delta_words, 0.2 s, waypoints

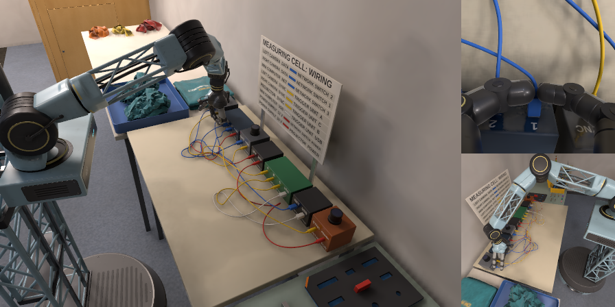R -62 868 1366, -4 100 4, -50 -5 87, 1, tips 0 -16 157, 30 122 160, 0 9 158, -30 122 159. Base. Camera 909, 1 62 79, 100 -1 0

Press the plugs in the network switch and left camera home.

R right 3 down 1 away 4 tipaway 0 open 3t500501501i500503497m500505503r500504497 B500500500
